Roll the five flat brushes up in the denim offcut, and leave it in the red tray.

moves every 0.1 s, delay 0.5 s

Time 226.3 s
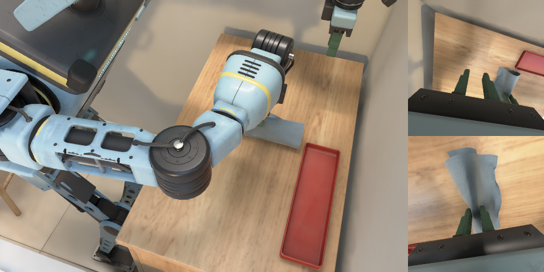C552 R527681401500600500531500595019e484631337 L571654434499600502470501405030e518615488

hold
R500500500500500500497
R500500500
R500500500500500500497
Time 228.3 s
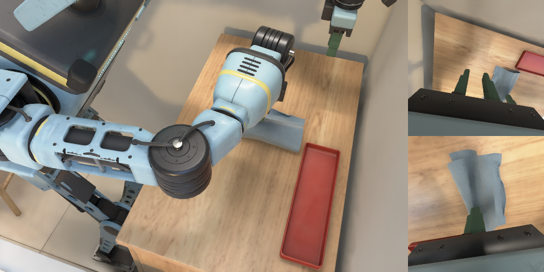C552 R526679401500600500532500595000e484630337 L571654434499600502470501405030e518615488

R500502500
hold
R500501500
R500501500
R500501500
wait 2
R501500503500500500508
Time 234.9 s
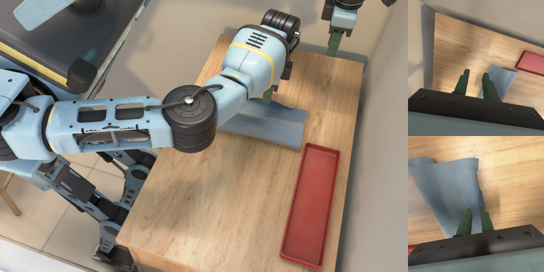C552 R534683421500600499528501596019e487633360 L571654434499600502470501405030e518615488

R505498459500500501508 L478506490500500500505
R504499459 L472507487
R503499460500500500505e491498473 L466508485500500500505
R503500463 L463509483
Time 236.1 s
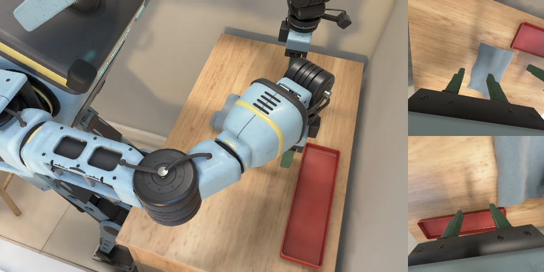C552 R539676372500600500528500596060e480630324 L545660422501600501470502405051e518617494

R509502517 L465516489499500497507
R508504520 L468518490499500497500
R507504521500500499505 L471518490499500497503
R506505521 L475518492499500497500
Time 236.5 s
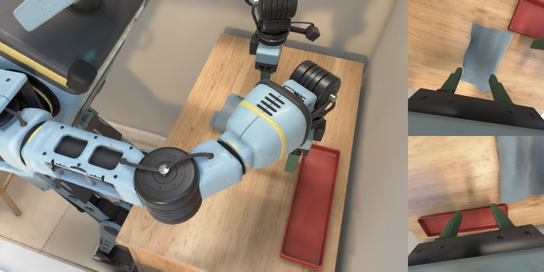C552 R542676371500600499528501596066e481630326 L529665417503600500470501404062e518618494

R506505521500500500503 L481518494499500497500
R506504521 L487516497e501503492
R506504521 L492512498499500499500
R506503518 L496506499
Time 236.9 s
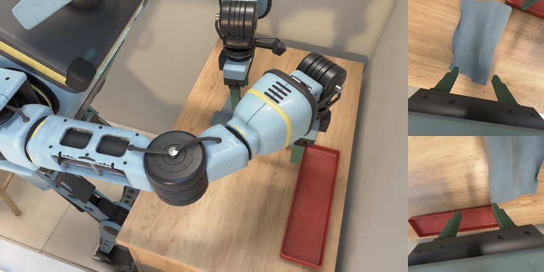C552 R545677378500600499528501596069e483630334 L514671412508600499471502404076e519619489

R505503515500500499503 L498501500500500500504
R503504511 L500500500
R502503507500500500500 L500500499500500500497
R501501504
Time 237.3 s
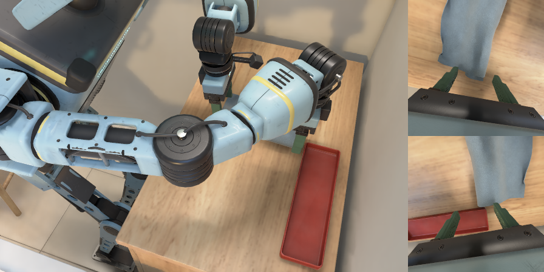C552 R548679387500600499528501596077e486631343 L505679409512599498471502404079e520621484

L500500500
R500500500
hold
hold
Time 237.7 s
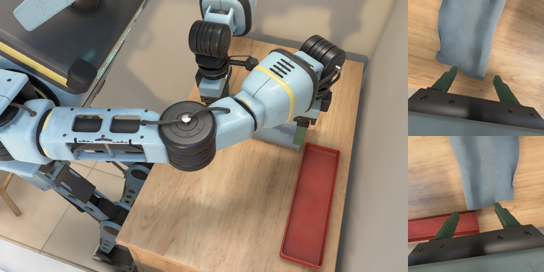C552 R550680394500600499528501596080e487632351 L504681409513599498471501404083e520621484

hold
R500502500500500500503e500497499 L501502501
R499505499 L501504501500500500503
R500507498500500500496 L501507501
R500509498500500500493 L501509501500500500493
R500512499 L501511502
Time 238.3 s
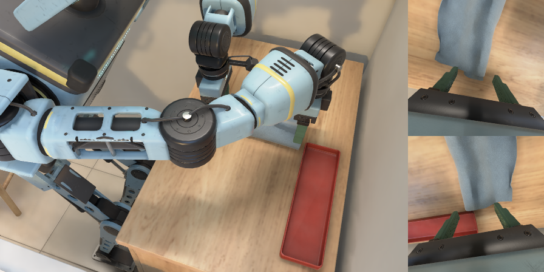C552 R550681395500600499528501596080e487632352 L504681408513599498471501404080e520621484

R499514500 L501512501
R499515501501501500500 L501514501
R500515500 L500513501
R501514500500500500500 L500511501500501499500
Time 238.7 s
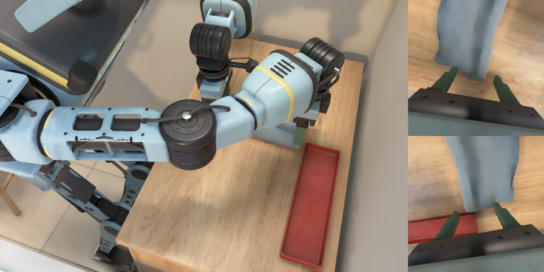C552 R550683395500600499528501596076e487632352 L504683409513599498471501404083e520623484

R501511500 L500509501
R500507501 L500507500500500500500
R500505500 L500505500
L500503500
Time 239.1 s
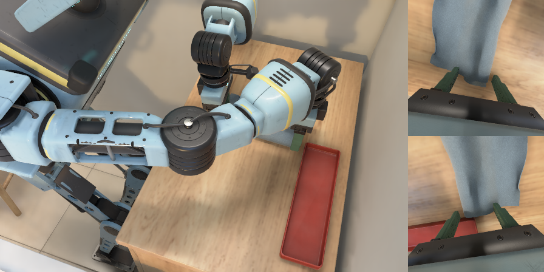C552 R550689395500600500529500596076e487635351 L505689409513599498471501404075e520626485

hold
hold
hold
hold
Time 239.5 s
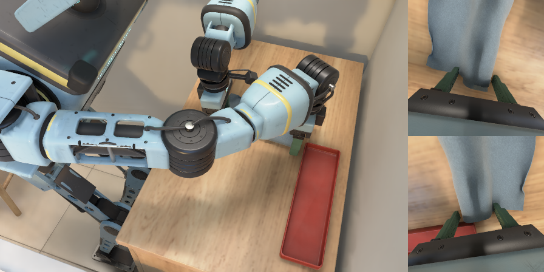C552 R550693395500600500529500596076e487638351 L505692410513599498470502405075e520628484

hold
R500500500500500500496 L499501499500500500496
hold
R499500500 L499501499500500500496
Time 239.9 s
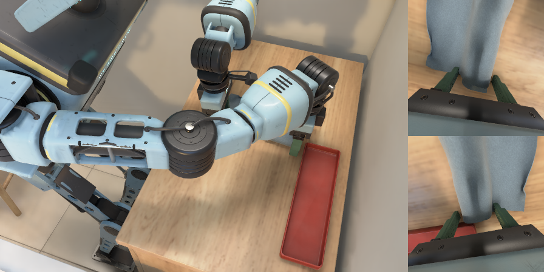C552 R550694395500600500529500596076e487638351 L505693410513599498470502405075e521629485

R499500500500500500496
L499500500500500500496
R500500500500500500496
L500500500500500500496
R500500500499500500496
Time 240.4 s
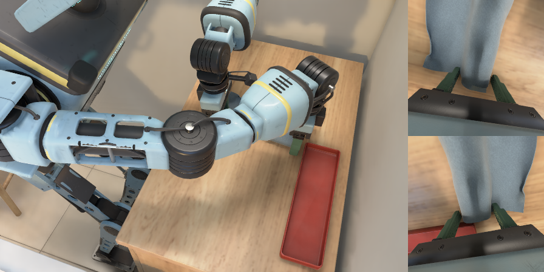C552 R550694395500600500529500596072e487638351 L504693409513599498470502405067e521629484

L500500500500500500496
R500500500500500500496
L500500500500500500496
R500500499500500500496
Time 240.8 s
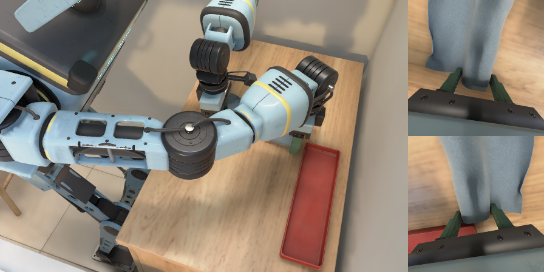C552 R550694395500600500529500596064e487638351 L504693409513599498470502404059e521629484

L500500499500500500496
R500500500500500500496
L500500500500500500496
R500501500500500500496
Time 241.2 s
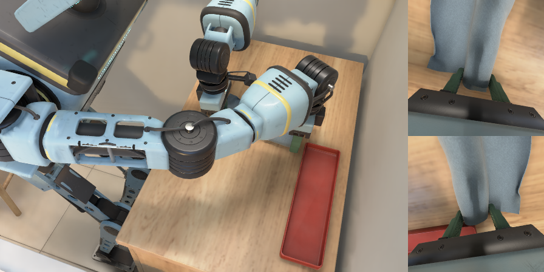C552 R550693395500600500529500596056e487638351 L504693409514599498470502405052e521629484

L500500500500500500497
R500500500500500500496
hold
R500500500500500500496 L500500500500500500496
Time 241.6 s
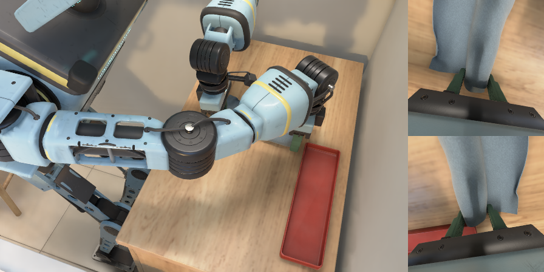C552 R550693394500600500529500596049e487638351 L504693409514599498470502405044e521629484

hold
R500500500500500500496 L500500500500500500496
hold
R500500500500500500496 L500501500500500500496
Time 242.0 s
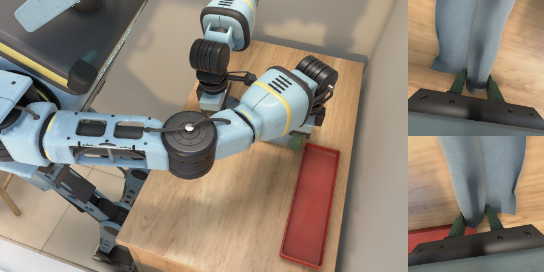C552 R550693394500600500529500596041e487638351 L504693409514599498470502405041e521629484

hold
R500500500500500500496 L500500500500500500496
hold
R500501500500500500496 L500500500500500500496
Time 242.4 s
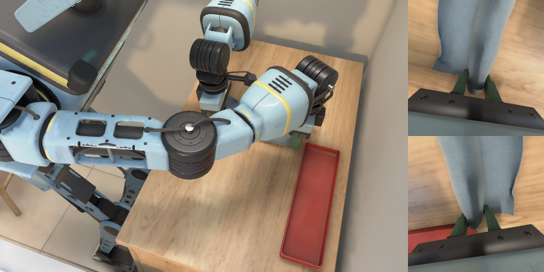C552 R550693394500600500529500596034e487638351 L504693409514599498470502405033e521629484

hold
R500500500500500500496 L500500500500500500496
hold
R500500500500500500496 L500500500500500500496
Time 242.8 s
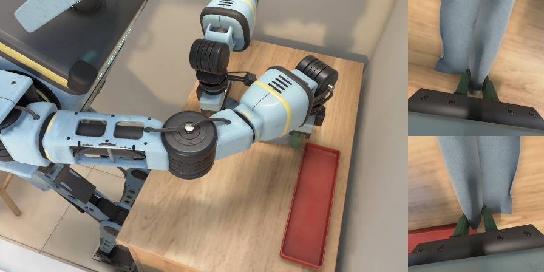C552 R550693394500600500529500596027e487638351 L504693409514599498470502405026e521629484

hold
R500501500500500500496 L500500500500500500496
hold
L500500500500500501497
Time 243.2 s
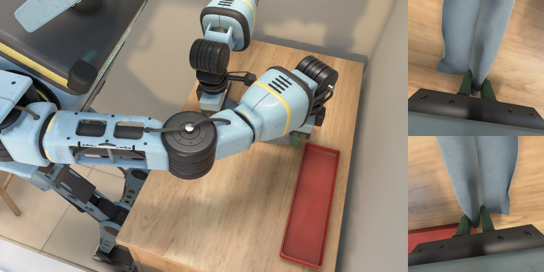C552 R550693394500600500529500596020e487638351 L504693409514599498470502405018e521629484

R500500500500500500496 Le500497501
R500500500500500500496 L500501500500500500497
R500500500500500500496
L501500500500500500497
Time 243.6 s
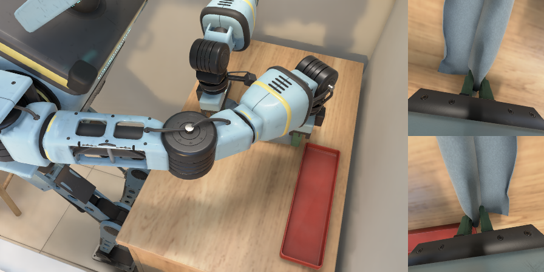C552 R550693394500600500529500596016e487638351 L504693409514599498470502405012e521629484

R500500501500500500496 L501500500
hold
hold
hold
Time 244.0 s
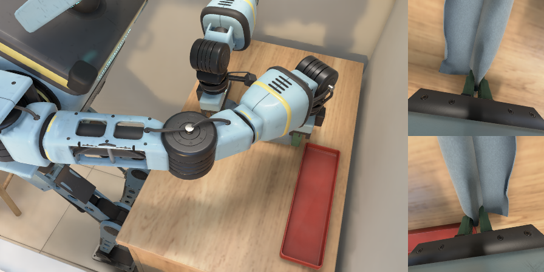C552 R550693394500600500529500596014e487638350 L504693409513599498470502405009e521628484

hold
hold
hold
hold
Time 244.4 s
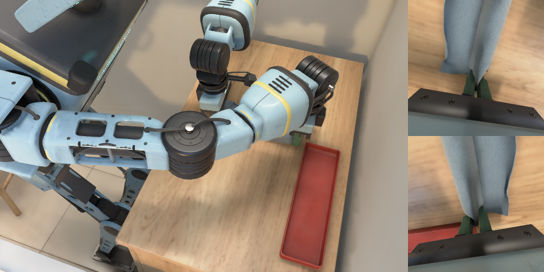C552 R550693394500600500529500596013e487638351 L504693409513599498470502405007e521628484

hold
hold
hold
hold
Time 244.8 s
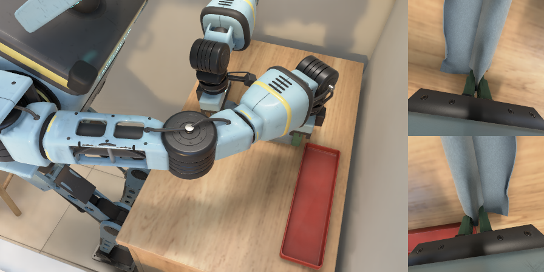C552 R550693394500600500529500596013e487638351 L504693409513599498470502405007e521628484

hold
hold
hold
hold
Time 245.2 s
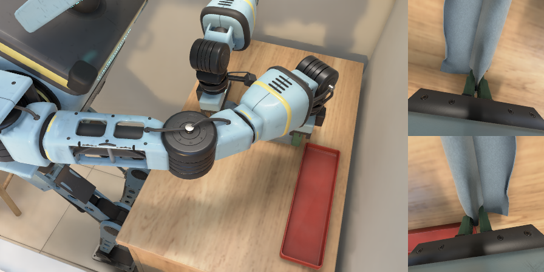C552 R550693394500600500529500596013e487638351 L504693409513599498470502405007e521628484

hold
hold
hold
hold
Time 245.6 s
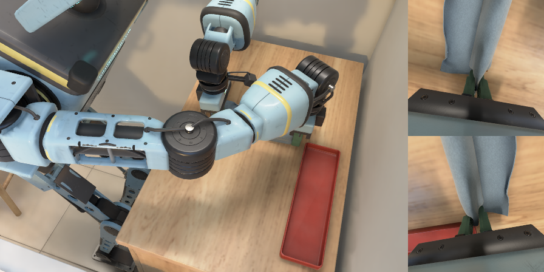C552 R550693394500600500529500596013e487638351 L504693409513599498470502405007e521628484

hold
hold
hold
hold
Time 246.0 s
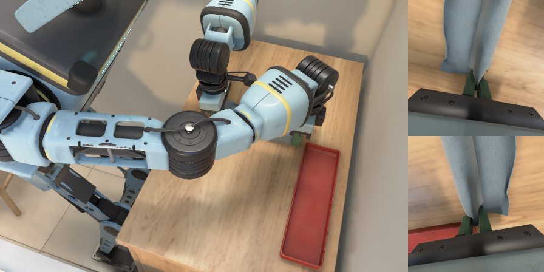C552 R550693394500600500529500596013e487638351 L504693409513599498470502405007e521628484

hold
hold
hold
R499500500500500501497
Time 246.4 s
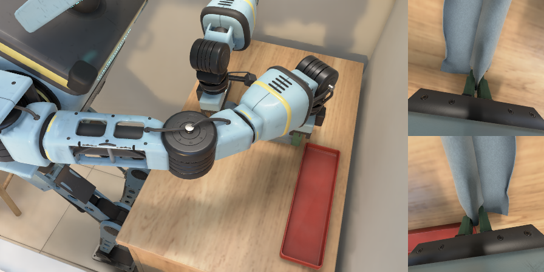C552 R550693395500600500529500596013e487638351 L504693409513599498470502405007e521628484

R499500500500500501505
R500501501500500500500
hold
hold
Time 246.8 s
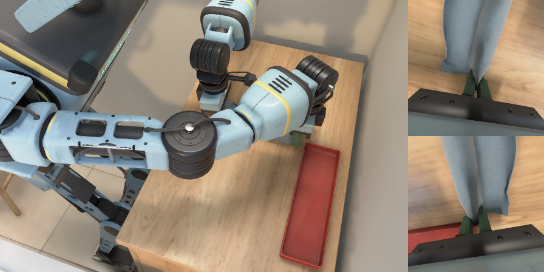C552 R550693394500600500529500596013e487638351 L504693409513599498470502405007e521628484

R499500500
hold
hold
hold
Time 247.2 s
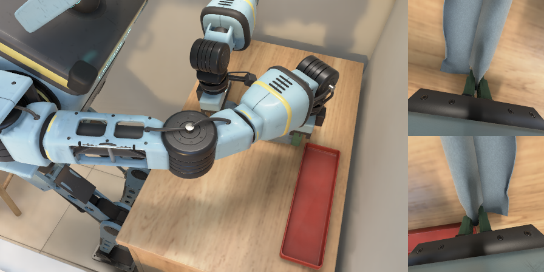C552 R550693395500600500529500596012e487638351 L504693409513599498470502405007e521628484

hold
hold
hold
hold
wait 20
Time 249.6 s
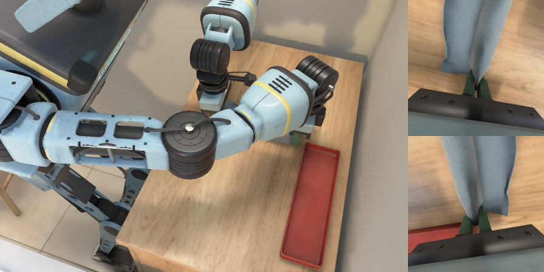C552 R550693394500600500529500596012e487638351 L504693409513599498470502405007e521628484

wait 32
R500500500 L500499500
R500499500 L500498500
R501498500 L499498500
R501497500 L499497500
R501497500 L499497500
R500497499 L499497499
R500496499 L499496499
R501495499 L500495500
R501495500 L500495500
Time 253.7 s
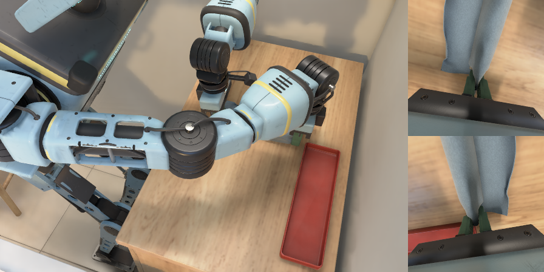C552 R550693394500600500529500596012e487638351 L504692409513599498470502405007e520628484

R500494500 L500495501
R500493500 L500495500
R501493500 L500494500
R501493500 L500493500
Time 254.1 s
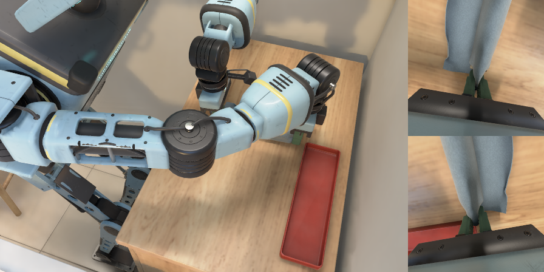C552 R550692394500600500529500596012e487637351 L504691409513599498470502405007e520627484

R501493500 L500493501
R500493500 L500494500
R500495500 L499495500
hold
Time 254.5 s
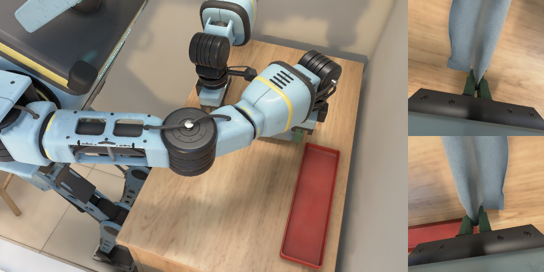C552 R550689394500600500529500596012e487636351 L504689409513599498470502405007e520626484

R500499500
L500500500
hold
hold
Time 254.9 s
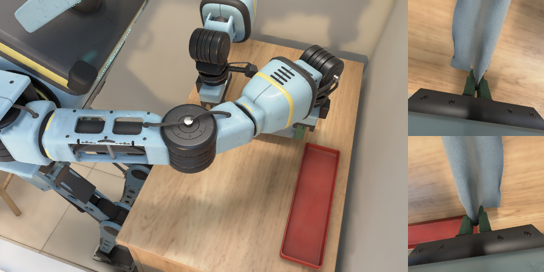C552 R550686394500600500529500596012e487635352 L504686409513599498470502405007e520624484

hold
hold
hold
hold
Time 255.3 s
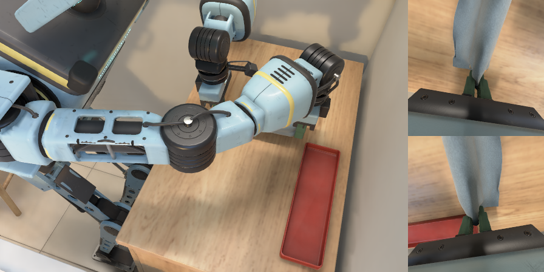C552 R551686394500600500529500596012e487634351 L504685409513599498470502405007e520624484

hold
R499498500 L500498500
R498496500 L500496501
R498493500500501500500 L499493501500501500500
R498490500e499491498 L499490501
R498488499500502500500 L499488501500502500500
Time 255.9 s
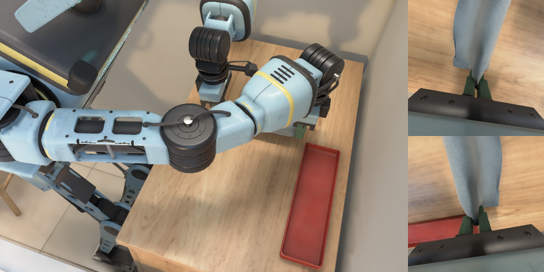C552 R551686394500600500529500596012e487634352 L504685409513599498470502405007e520624484

R497487499 L499487502
R496487499500502501500 L498487503500502500500
R497485499500503500500 L498485502500503499500
R497487496500504500500 L499486502500504500500
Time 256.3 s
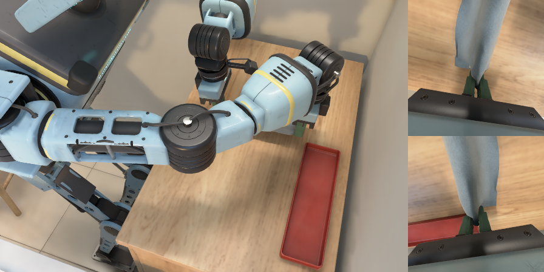C552 R550683394500600500529500596012e487634351 L503683410513599497469502405007e520623485

R496490492500506500500 L500489502501505500500
R494493488500508500500 L500493501501507500500
R492494485500509500500 L500495500500510500500
R491496483500510501500 L501497500500511500500
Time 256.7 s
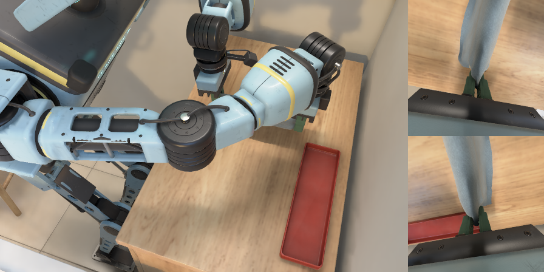C552 R549678394500600500532500595012e487630350 L503677410513599497467501406007e519620486

R491497482500511501500 L502498500500511500500
R491499482500512501500 L503499500500512500500
R491499483500512500500 L504500499500512500500e499498504
R490499484500512500500e493497479 L504500498500512500500
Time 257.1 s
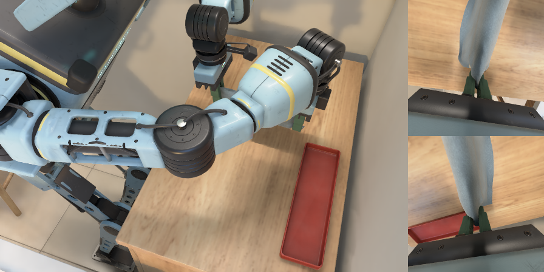C552 R547674390500600500542500591012e486628345 L502673411513599496458502409007e519618487

R489499484500512501500 L504499498500512500500
R489498485500512501500 L505498498500512500500
R489500485500512501500 L505500498500512500500
R489499485500512500500 L506500498500512500500
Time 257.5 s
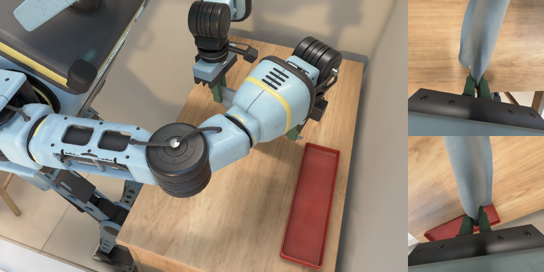C552 R543673382500600500557500582012e484628336 L503672411512599494442502418007e519619489

R488499485500512500500 L506499497500512500500
R488499485501512500500 L506499495500512500500
R488499485501511501500 L506499494500512500500
R489500485500511501500 L507500494500512500500
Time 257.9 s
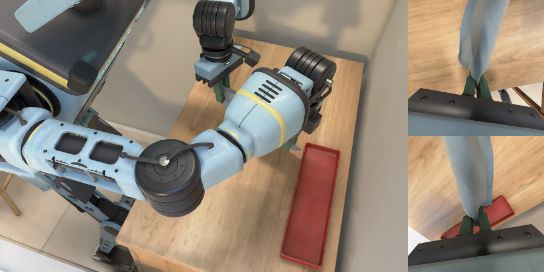C552 R539672375500600499571501570012e481628327 L505672410511599492428502430007e519618490

R490500486500511500500 L509500494500511500500
R491500486500511500500 L509500492500511500500
R492499485500511501500 L510501491499511500500
R493499485500511501500e491497488 L510501491499511500500
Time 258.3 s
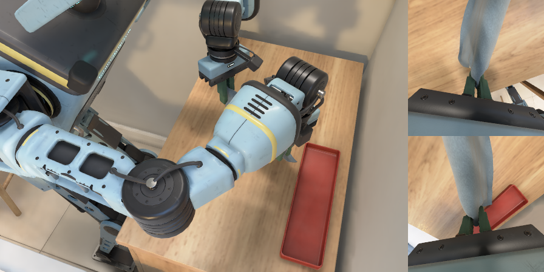C552 R534672368500600500583500556012e477628319 L507672409509599490417502444007e519620491

R494499486500510500500 L511500491500511500500
R494500486500510500500 L511500491500511500500
R494500486500511500500 L511500491500510500500
R494500486500511500500 L511500491500510500500
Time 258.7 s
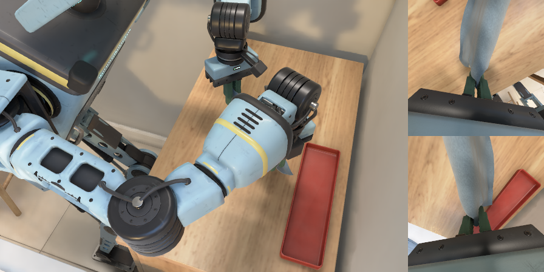C552 R530672361500600500591500542012e473629312 L511671406507599489409502459007e519621489

R494500487500510500500 L511500490500511500500
R493501487500510500500 L512500489500511500500
R493501487500511500500 L512500489500510499500
R494501488500511500500 L512500489500510499500
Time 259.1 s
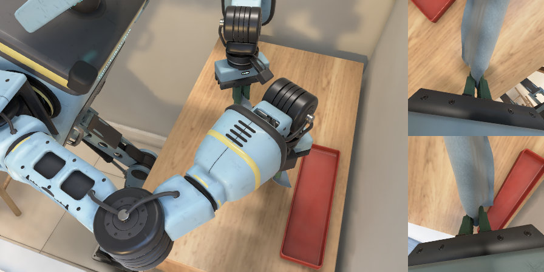C552 R527672355500600500596501526012e469628307 L516672403505599488403502475006e520623487

R495500489500510500500 L512499489500511500500
R496500490500511500500 L514499489500511500500
R497501491500511500500 L516500490499511500500
R498502493500511500500 L516501490499511500500
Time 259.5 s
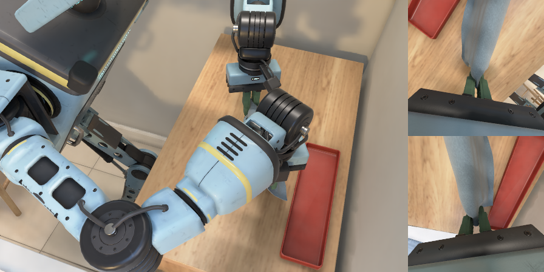C552 R525672349500600500599500511012e466629302 L521672398503599487400501491006e520624483

R499501494500511500500 L516501490500510500500
R499501494500510500500e496497497 L516501490500510499500
R498501495500509500500 L514502491500509499500
R497501496500508500500 L512502492500508500500
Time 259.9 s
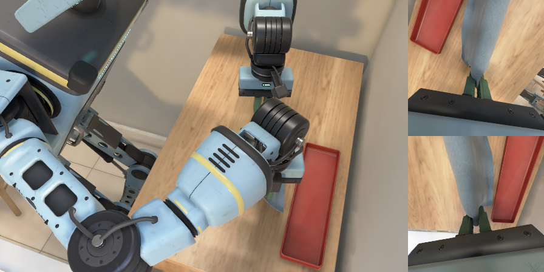C552 R523672345500600500600500494012e462630299 L527671393501599487400502507006e520625478

R498502497500507500500 L510503493500507500500
R499500498500505500500 L509500495500505500500
R499499499500503500500 L506500496500504500500
L503500498
